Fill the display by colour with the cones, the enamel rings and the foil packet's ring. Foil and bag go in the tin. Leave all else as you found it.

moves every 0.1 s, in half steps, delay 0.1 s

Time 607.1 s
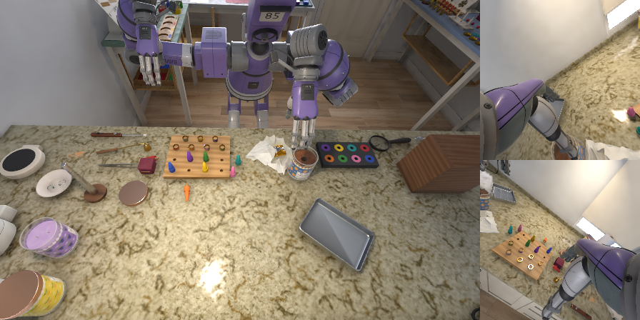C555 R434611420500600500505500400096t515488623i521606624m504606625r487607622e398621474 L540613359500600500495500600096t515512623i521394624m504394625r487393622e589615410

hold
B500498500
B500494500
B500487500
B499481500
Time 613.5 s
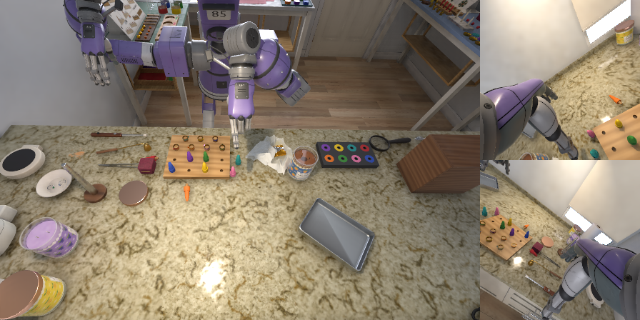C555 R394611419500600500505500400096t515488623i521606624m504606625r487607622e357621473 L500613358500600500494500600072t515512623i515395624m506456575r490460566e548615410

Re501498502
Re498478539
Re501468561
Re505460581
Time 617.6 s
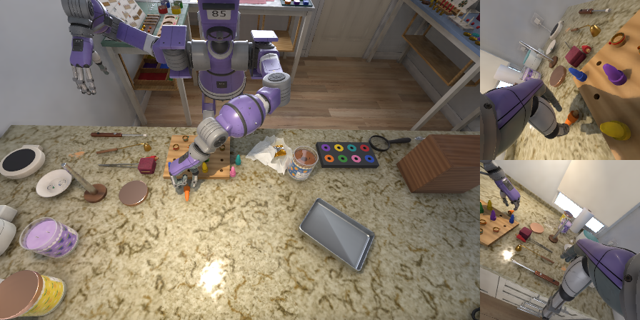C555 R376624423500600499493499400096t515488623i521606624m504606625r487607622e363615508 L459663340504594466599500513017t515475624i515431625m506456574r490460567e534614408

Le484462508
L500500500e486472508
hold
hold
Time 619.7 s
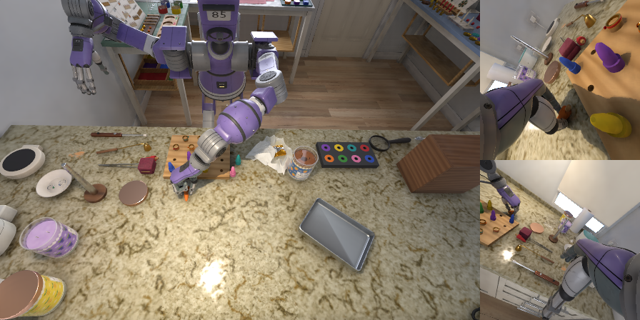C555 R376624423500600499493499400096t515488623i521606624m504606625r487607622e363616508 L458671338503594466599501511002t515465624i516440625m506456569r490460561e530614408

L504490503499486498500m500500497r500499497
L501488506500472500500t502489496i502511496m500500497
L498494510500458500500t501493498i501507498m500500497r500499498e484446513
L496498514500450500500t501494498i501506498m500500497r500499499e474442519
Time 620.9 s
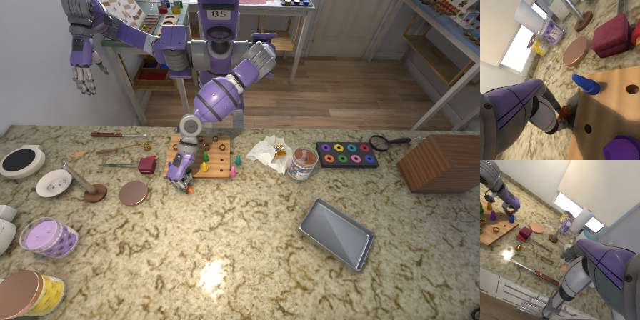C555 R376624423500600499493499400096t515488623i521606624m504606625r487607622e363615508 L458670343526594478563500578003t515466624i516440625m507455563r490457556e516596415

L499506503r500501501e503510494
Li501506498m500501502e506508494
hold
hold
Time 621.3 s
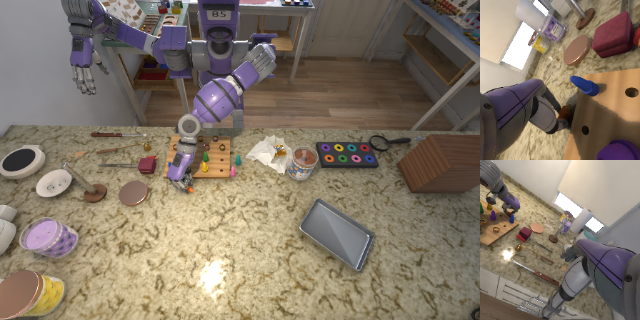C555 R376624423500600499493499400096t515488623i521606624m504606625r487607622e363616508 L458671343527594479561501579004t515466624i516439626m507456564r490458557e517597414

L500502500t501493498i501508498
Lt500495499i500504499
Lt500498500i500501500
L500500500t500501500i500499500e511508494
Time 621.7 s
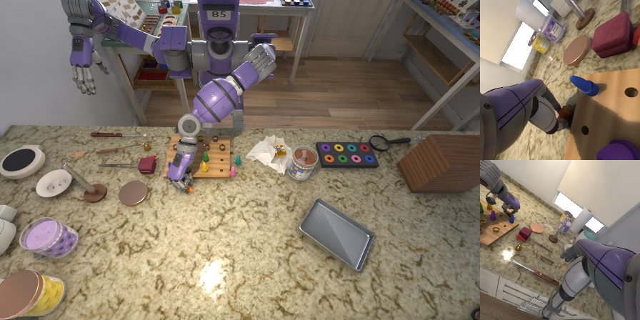C555 R376624423500600499493499400096t515488623i521606624m504606625r487607622e363616508 L458671344527594479561501579003t515466624i516440625m507456564r490458557e517598414

L502498499506500506500t500501500i500498500e525518487
L503498496512500514500t500502500i500498500e540532481
L506498494520500525500t500503500i500498500
L508498494529498537500t501506500i500495500m500500501r500500501
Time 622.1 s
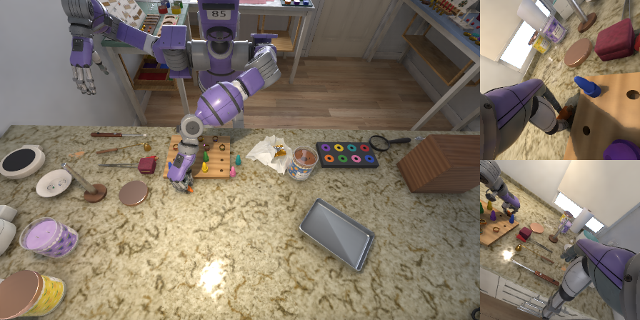C555 R376624423500600499493499400096t515488623i521606624m504606625r487607622e363615508 L458671344520597484561500579006t515468625i516437626m507456565r490458557e521601412

L510498493533500546500t500506500i499495500m500499504r500501505
L511500492536500546500m500500504
L511502492537500548500r500501506
L510504493538500550500m499500502r500501504
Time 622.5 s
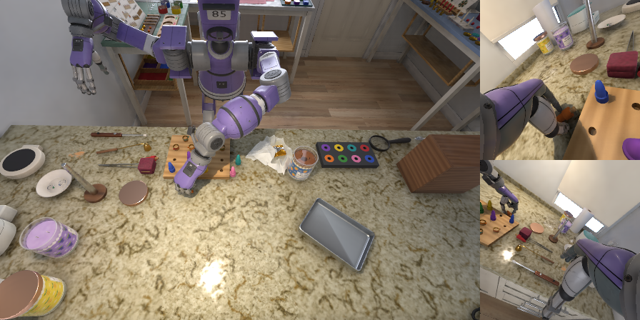C555 R376624423500600499493499400096t515488623i521606624m504606625r487607622e363616508 L459670343489599509561500579015t515474625i515432626m507456568r490459562e533613408

L511506494539500552500m499500502r500501503
L511506494538500550500
L509506495534500543500m500500502r500500501
L504506498528500535500m500500502
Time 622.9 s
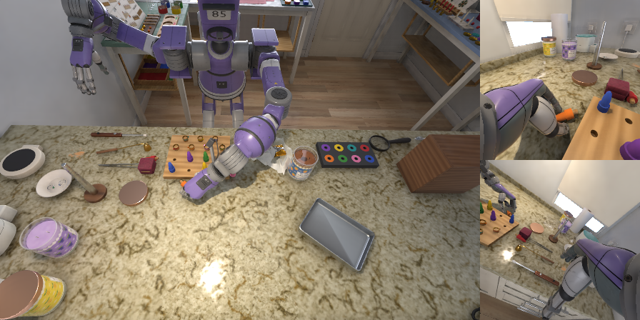C555 R376624423500600499493499400096t515488623i521606624m504606625r487607622e363616508 L460671343455582535561500579015t515474625i515432626m506456570r490460565e538630407

L502504499519500526500i500501500m500500502
L501504497511500517500m500500502
L499502498506500508500m500500502
Lm500500502
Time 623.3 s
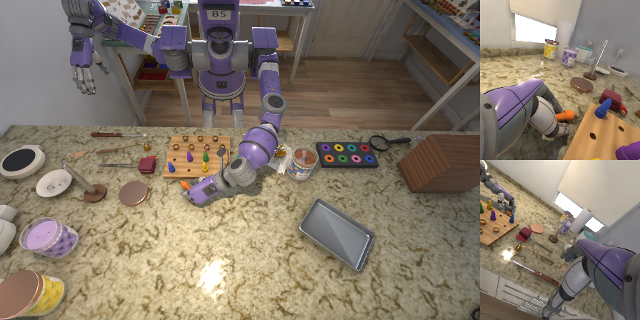C555 R376624423500600499493499400096t515488623i521606624m504606625r487607622e363615508 L460671343442568544561500579015t515474625i515432626m506456572r490460566e534637407

Lm500500502
hold
Lt500496500i500504500
L497502499500502500500t500494500i500506500
L495502498500504500500t500494500i500507500
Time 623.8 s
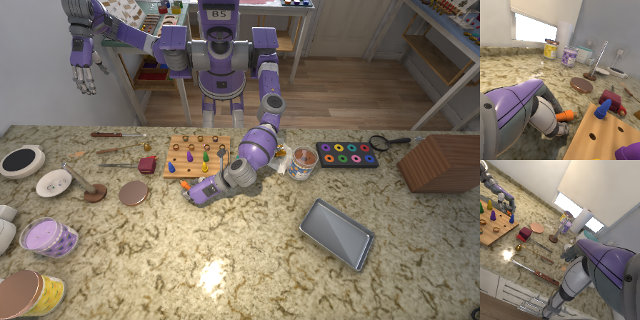C555 R376624423500600499493499400096t515488623i521606624m504606625r487607622e363615508 L460671343442568545561500579013t515473625i515434626m506457574r490460566e533638407

L495502498t500495500i501507500
Lt500495500i501507500
Lt500495500i501507500
Lt500495498i501505498
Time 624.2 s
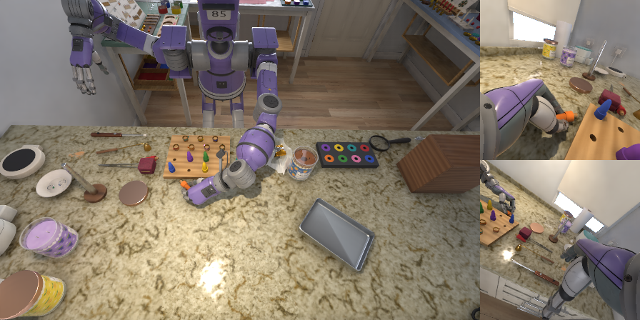C555 R376624423500600499493499400096t515488623i521606624m504606625r487607622e363615508 L459671342443568546563500578005t516468625i516440626m506456574r490460566e530637407

Lt500490497i502510496m500500498r500500498
Lt500489496i502511495m500500497r500500497
Lt500493498i501506498
Lm500500497r500500497
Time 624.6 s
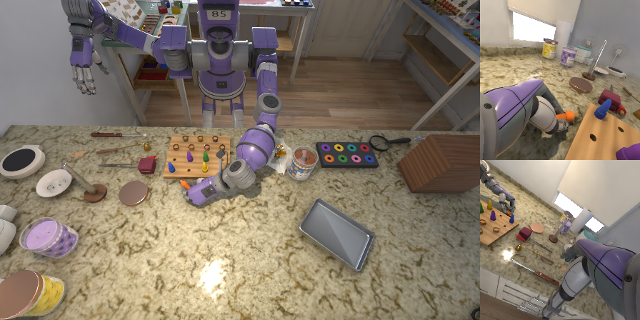C555 R376624423500600499493499400096t515488623i521606624m504606625r487607622e363615508 L459671342443568546563500578003t516468625i516442626m506456572r490460563e530637407

Lm500500497r500500497
Lm500500497
Lm500500497r500499497
hold
Lm500500497
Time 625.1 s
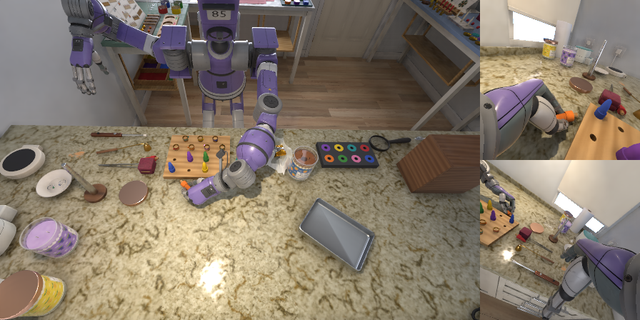C555 R376624423500600499493499400096t515488623i521606624m504606625r487607622e363615508 L459671342443568546563500578004t516468625i516441626m506456568r490459559e530637407

hold
hold
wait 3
L500480500
L501454502499500498500
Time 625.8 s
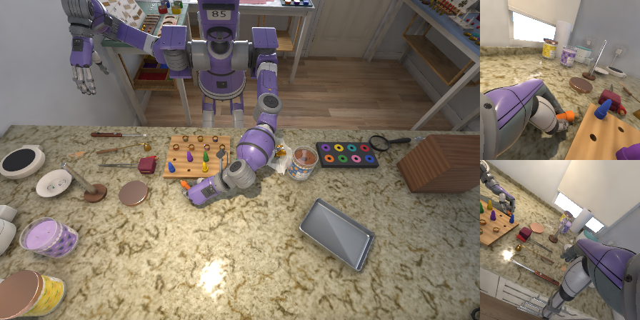C555 R376624423500600499493499400096t515488623i521606624m504606625r487607622e363615508 L459671342443568546563500578004t516467625i516441626m506456566r490459558e530637407

L508422507494498492500
L517402516488498486500e564428502
L541392526484496479500t501492498i501507498r500499499
L562394540481494474500t501491497i501509497m500499499
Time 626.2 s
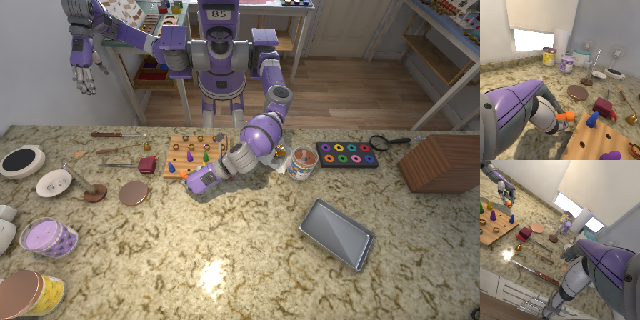C555 R376624423500600499493499400096t515488623i521606624m504606625r487607622e363615508 L462654344448575541562500579004t515467625i516441626m506456566r490459558e538628407

L583406549478492471500t501489497i501510497m500499498r500499498
L599418554476492468500t501488496i501512496e602406555
L612436556476492463500t502487496i502513495e596416565
L616450556475492461500t502486496i503514495m500500499e589430573
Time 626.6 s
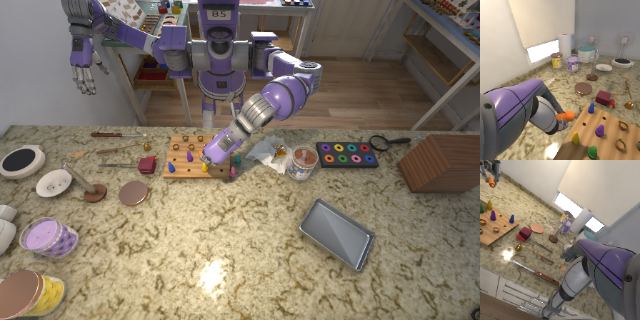C555 R376624423500600499493499400096t515488623i521606624m504606625r487607622e363616508 L481636354464590524556501583004t516467624i516441626m506455564r490457556e559609415

L619462552476494459500r500499499e578446574
L621472549477494458500t501486495i502514495e572474566
L618482548476492456500e569510554
L617490544476490456500e565524549
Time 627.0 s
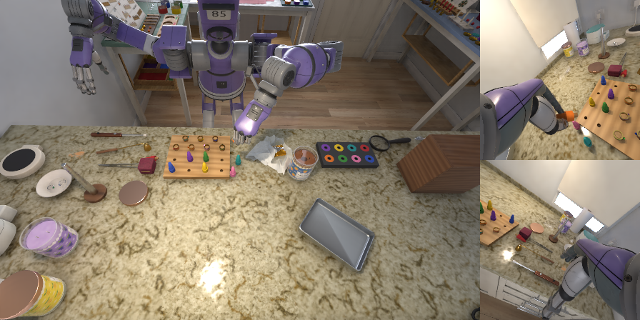C555 R376624423500600499493499400096t515488623i521606624m504606625r487607622e363616508 L507629364491600504551501586003t516467624i516442626m506455563r490457556e577598430

L619498541478490455500e558526549
L625502535477492453500e554528550
L627506530479492452500e551536550
L630510523480490454500e547534554
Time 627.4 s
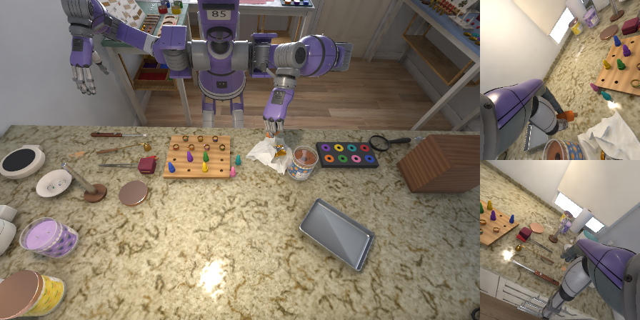C555 R376624423500600499493499400096t515488623i521606624m504606625r487607622e363616508 L534628372523596487545502589003t516467624i516442625m506455563r490456555e591603441

L632516518483490455500e546532561
L632522514484492457500e540534562
L634532510485492458500e541546569
L633540506486492462500e535548570
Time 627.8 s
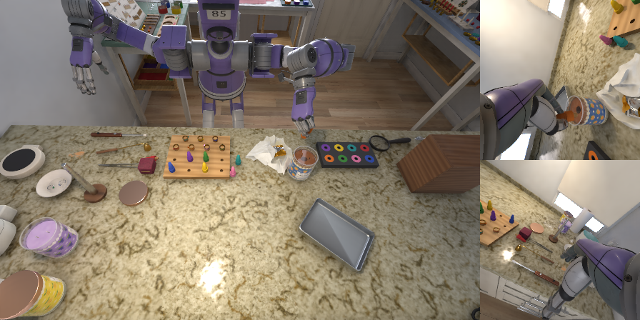C555 R376624423500600499493499400096t515488623i521606624m504606625r487607622e363615508 L563632375552582477539501592003t516467624i516442625m506455563r490456555e601611454

L617548503488492465500t502488497i502512496
L594552502488494470500t502487496i502513495
L570556499492496477500t502486496
L548556497493496483500t501488496i502511496
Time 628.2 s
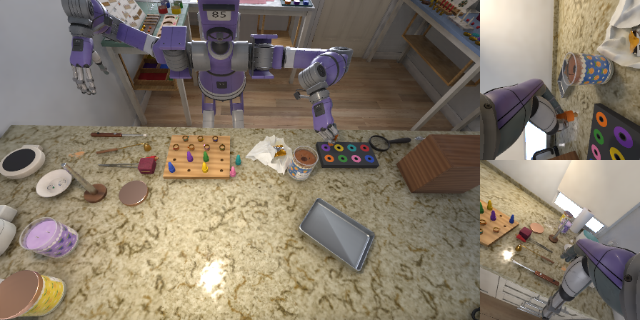C555 R376624423500600499493499400096t515488623i521606624m504606625r487607622e363616508 L587641375571565473535501594004t516467624i516442625m506455563r490456555e607621467

L525548496496498488500t501489497i502510497
L508534498t500494498i501506498
L502518499499500498500m500500501r500501501
L500506500r500501502
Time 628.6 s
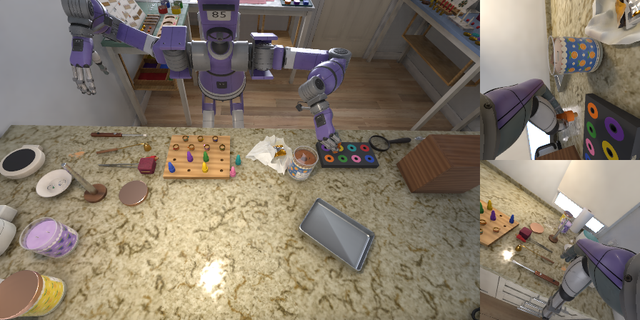C555 R376624423500600499493499400096t515488623i521606624m504606625r487607622e363616508 L592650375575560473534500594004t516467624i516441626m506455563r490457555e608625471

hold
hold
L498510501501500502500
L498520501503500505500
L499526503504500507500
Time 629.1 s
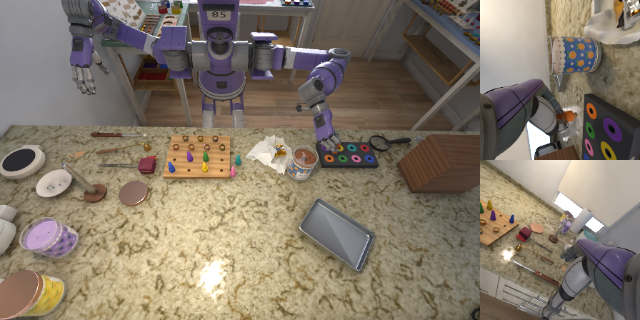C555 R376624423500600499493499400096t515488623i521606624m504606625r487607622e363616508 L592651375575560473534501594004t516468624i516441625m507455564r490457557e608625471

L499528503504500507500
L498526501503500505500
L500520500
L499516498501500502500
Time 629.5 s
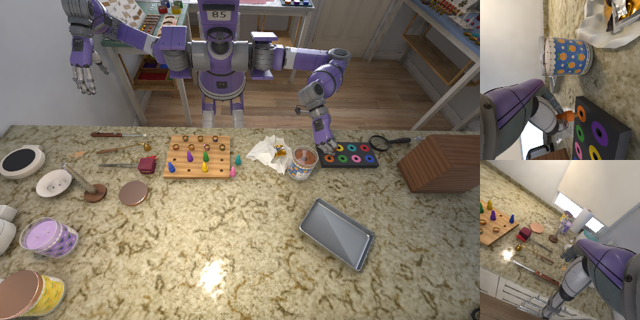C555 R376624423500600499493499400096t515488623i521606624m504606625r487607622e363616508 L591657375572564474534500594004t516468624i516441625m507455564r490457557e608626471

L499516498
L499512498m500501501
L500508500
Lt502492498i501508498m500500501
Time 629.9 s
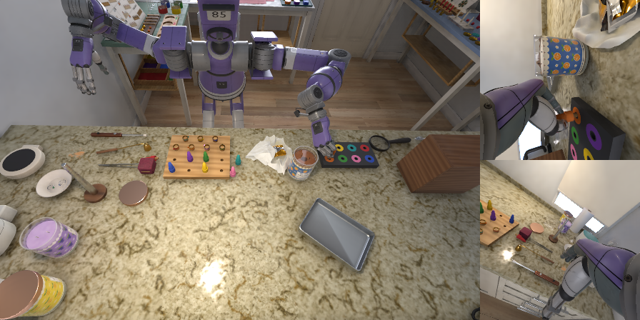C555 R376624423500600499493499400096t515488623i521606624m504606625r487607622e363616508 L591659375572565474534500594004t515468624i516441625m507455564r490457557e608626471

L501508502t503490498i502509498m500499499r500500499
Lt503489497i502511496
Lt503488497i502513496
L500504500t503486496i502515495m500500499
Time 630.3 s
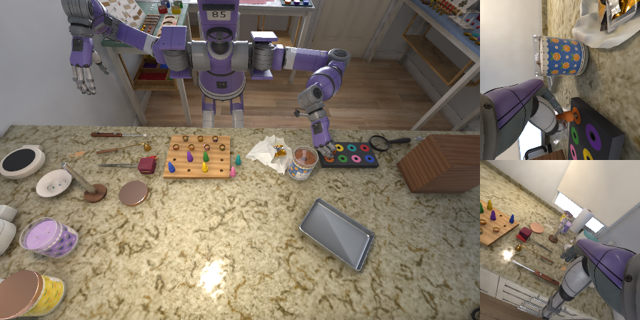C555 R376624423500600499493499400096t515488623i521606624m504606625r487607622e363616508 L591660375572564474534500594004t515467624i516441626m507455564r490457557e608627471

L500494500t504486496r500499499
L500480500
L501464502t503488497i502512496
L501456502t501492498i501507497
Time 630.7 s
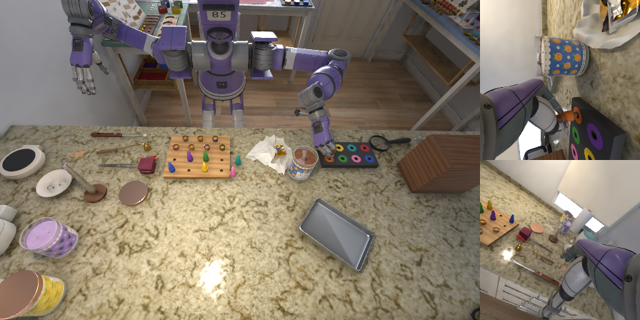C555 R376624423500600499493499400096t515488623i521606624m504606625r487607622e363616508 L591658375572565474534500594003t516467624i516442626m507455563r490457556e608626471

L501464502t500494498i501506498r500501501
L500474500m500500501
L500488500m500500502r500501502
hold
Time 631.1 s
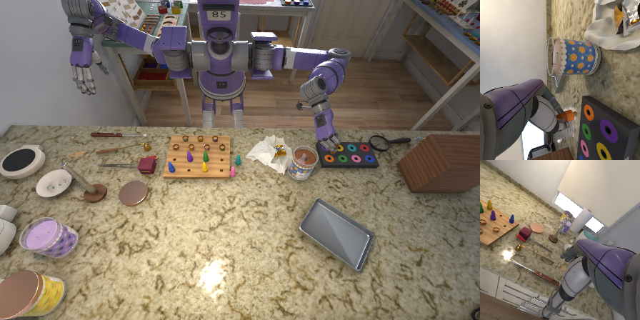C555 R376624423500600499493499400096t515488623i521606624m504606625r487607622e363616508 L591650375572565474534500594004t517467624i516441626m507455563r490457556e608625471

hold
L498514501500500496500
L497528499501500493500
L500534500501500493500e497502499
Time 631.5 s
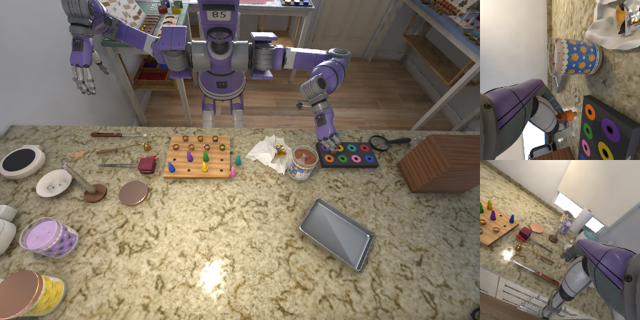C555 R376624423500600499493499400096t515488623i521606624m504606625r487607622e363616508 L591651375573564474534499594004t517467624i516441626m507455565r490458558e608625471

L502534499500500496500
L502528499500500496500
L502522499
L502514499500500500500
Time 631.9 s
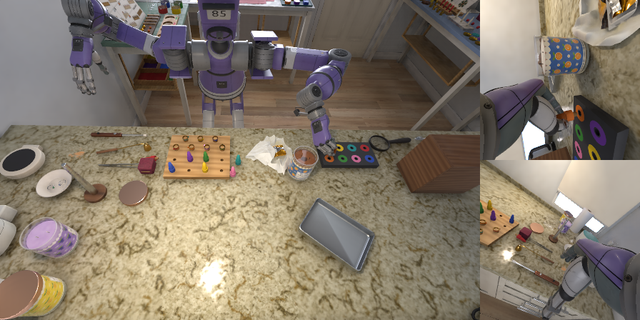C555 R376624423500600499493499400096t515488623i521606624m504606625r487607622e363615508 L591658375575561475533498594004t517467624i516441626m507455565r490458558e608626470

L501512502
L501506502
L500502500
hold
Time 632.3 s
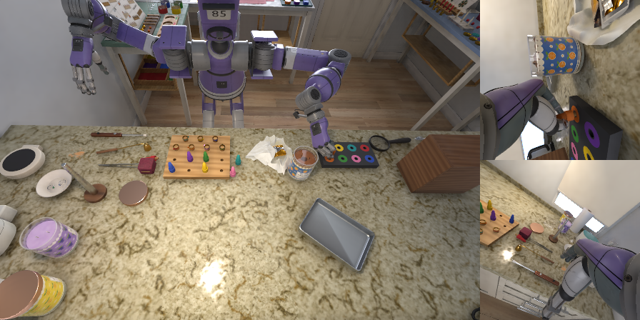C555 R376624423500600499493499400096t515488623i521606624m504606625r487607622e363615508 L592660375575561475534498594004t517467624i516441626m507455565r490458558e608626470

hold
L500486500
L499472503
L498458501t499494499i501508498
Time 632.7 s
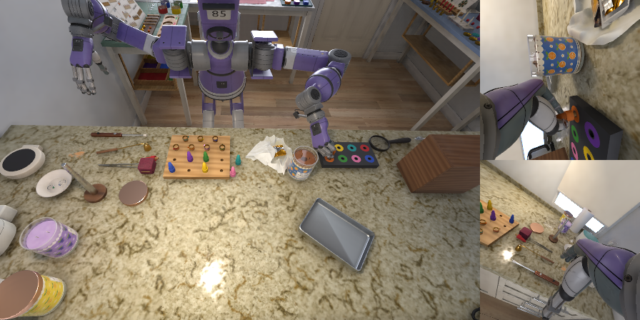C555 R376624423500600499493499400096t515488623i521606624m504606625r487607622e363615508 L592659375575561475534498594004t517467624i516441626m507455565r490458558e608626470

L499456498
L499462498
L499474498
hold
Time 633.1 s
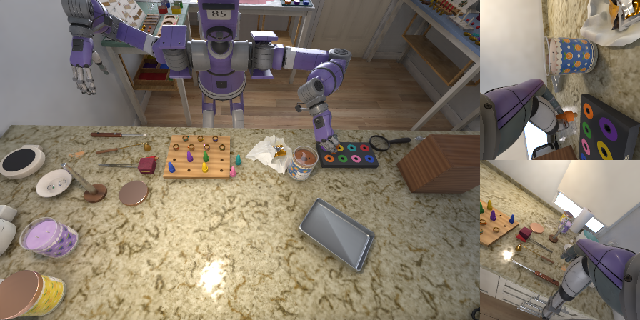C555 R376624423500600499493499400096t515488623i521606624m504606625r487607622e363615508 L591651375575561475534498594005t515468625i516441626m507455565r490458558e608625470

L500496500
hold
hold
L500516500502500504500
L498532501503500505500
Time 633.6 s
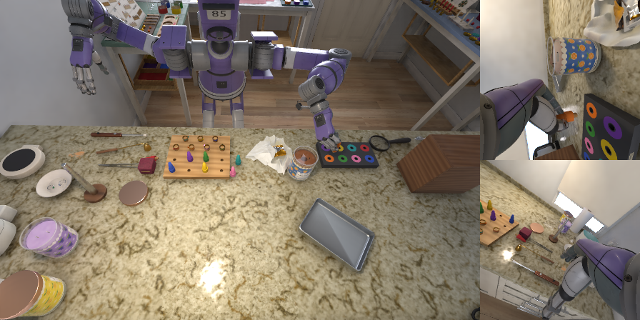C555 R376624423500600499493499400096t515488623i521606624m504606625r487607622e363615508 L591649375575561475534498594005t515468625i516441626m507455565r490458558e608624470

L500536500502500508500
L499530498501500506500
L500526500502500504500
L498522501
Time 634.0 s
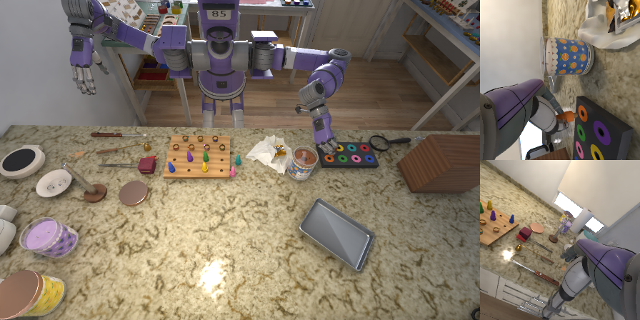C555 R376624423500600499493499400096t515488623i521606624m504606625r487607622e363615508 L591656375572565476533498594005t515468625i516441626m507455565r490458558e608626470

L500518500
L501514502
hold
Lt502492498
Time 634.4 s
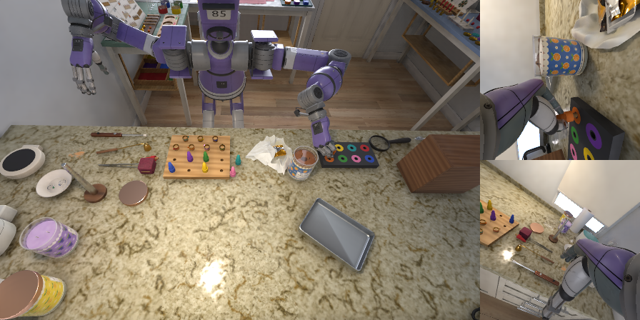C555 R376624423500600499493499400096t515488623i521606624m504606625r487607622e363615508 L591659375572565476534498594005t515468625i516441626m507455565r490458558e608626470

Lt503491497i502509497
Lt503489497i502510497m500500499r500500499
Lt503488496i502512495
L500494500t502486496i502514495m500500498r500499498
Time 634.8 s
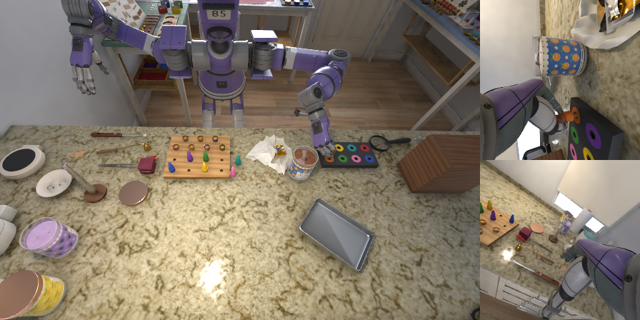C555 R376624423500600499493499400096t515488623i521606624m504606625r487607622e363615508 L591659375572565476534498594004t515467624i516441626m507455565r490458558e608626471

L500480500
L501464497t502488496i502512496
Re500500500 L501458497t501493498i501508498e499484498
L500466500t501494498i501506498m500500501r500500501
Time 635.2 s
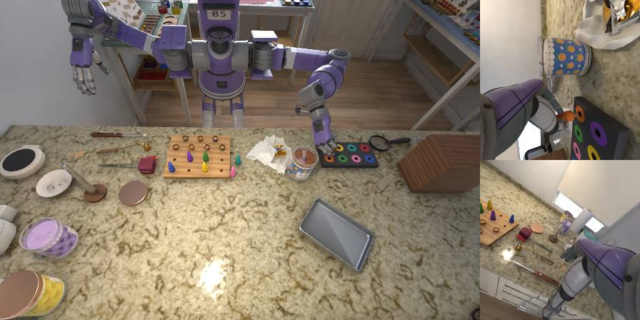C555 R376624423500600499493499400096t515488623i521606624m504606625r487607622e363615508 L591656375572565476534497594004t516467624i516441626m507455563r490457556e608626470

L500476500r500501501
L500488500i501507498m500500502r500501502
hold
hold
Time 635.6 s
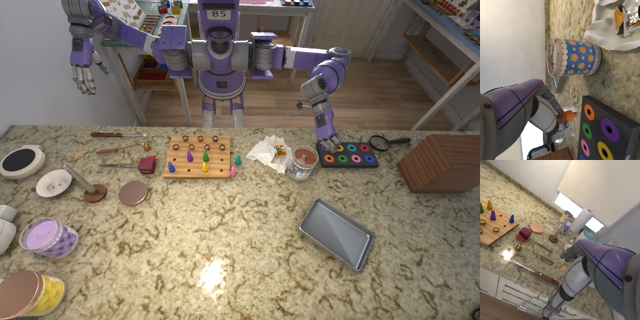C555 R376624423500600499493499400096t515488623i521606624m504606625r487607622e363615508 L591650375572565476534497594004t516467624i516441626m507455564r490458557e608624470

hold
L500514500
L500528500
L501534502
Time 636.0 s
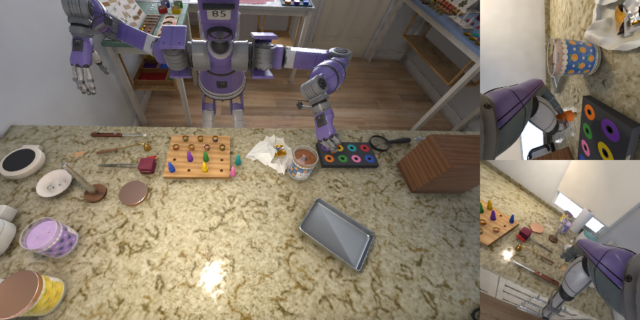C555 R376624423500600499493499400096t515488623i521606624m504606625r487607622e363615508 L591651375572565476534497594004t516467624i516441626m507455565r490458558e608624470

L501532502
L500528500
L498520501
L499516503
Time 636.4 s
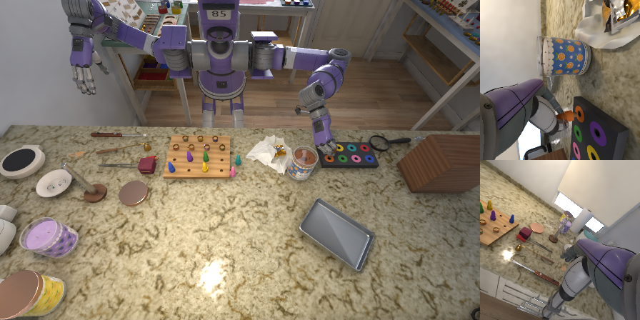C555 R376624423500600499493499400096t515488623i521606624m504606625r487607622e363615508 L591658375572565476534497594004t516467624i516441626m507455565r490458558e608625470

L500512504
hold
Lt501493498i501509497
Lt502491498i502510496m500500499r500500499
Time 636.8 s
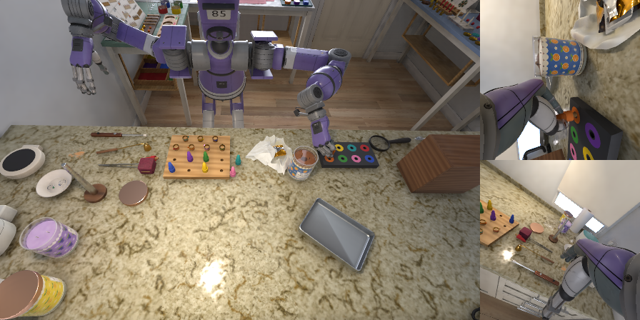C555 R376624423500600499493499400096t515488623i521606624m504606625r487607622e363615508 L591659376572565476534498594004t516467624i516441626m507455565r490458558e608626471

Lt502490498i502512496
L503504501t502487496i503514495m500500498r500499499
L502492499t502486496i503515495
L504478498r500499499
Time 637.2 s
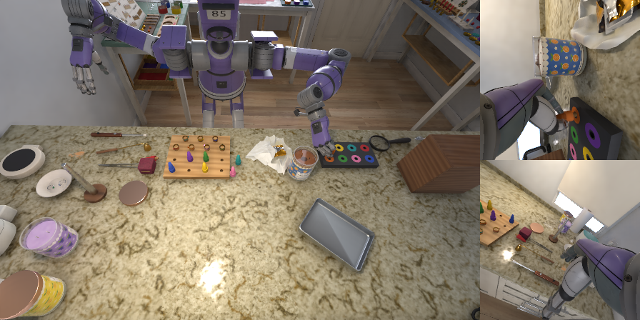C555 R376624423500600499493499400096t515488623i521606624m504606625r487607622e363615508 L591659376572565476534498594004t516467624i516441625m507455564r490457557e608626471

L502462499t501489497i501513496
L501456502t501493498i500508497
L501462502t501494499i500507498m500500501r500501500
L501474502r500501501
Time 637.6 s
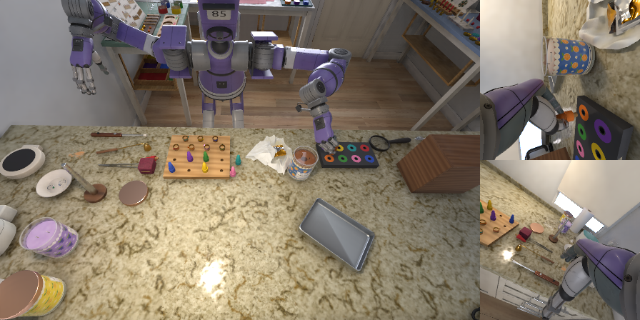C555 R376624423500600499493499400096t515488623i521606624m504606625r487607622e363615508 L591653376572565476534497594004t516467624i516441626m507455563r490457556e608625471

L500486500m500500502
Lt500493498i501507498r500500501
hold
hold
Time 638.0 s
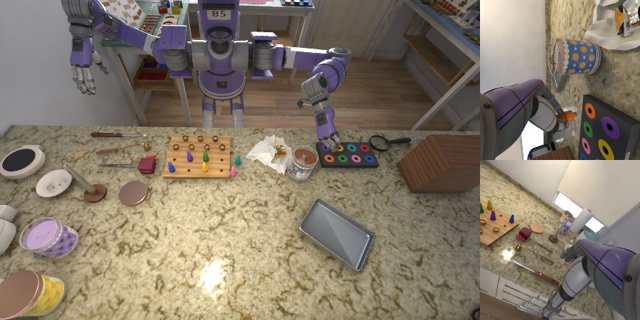C555 R376624423500600499493499400096t515488623i521606624m504606625r487607622e363615508 L591649376572565476534497594004t516468625i516441626m507455564r490457557e608624470

L501516497
L503530496
L503534496
L502532499
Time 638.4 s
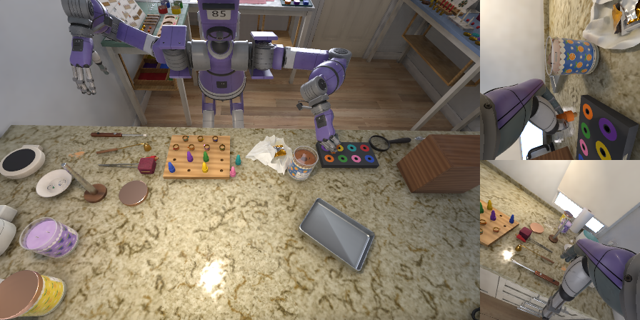C555 R376624423500600499493499400096t515488623i521606624m504606625r487607622e363615508 L592652375572565476534497594004t516467625i516441626m507455565r490457557e608625470

L501528502
L499524503
L498518501
L499514498
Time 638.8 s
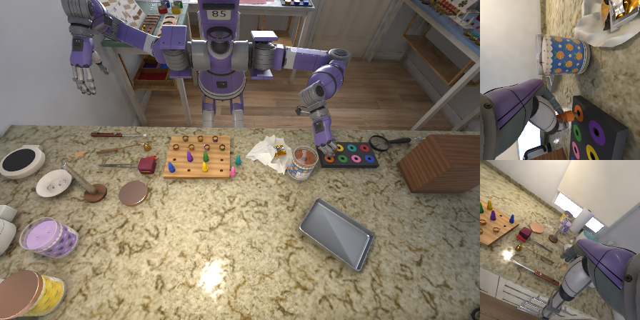C555 R376624423500600499493499400096t515488623i521606624m504606625r487607622e363615508 L592658375572565476534497594004t516467625i516441626m507455565r490457557e608626471

hold
Lt502493498i501508497r500500501
Lt503492498i501509497r499500500
Lt504490497i502511496m500500499r500500499
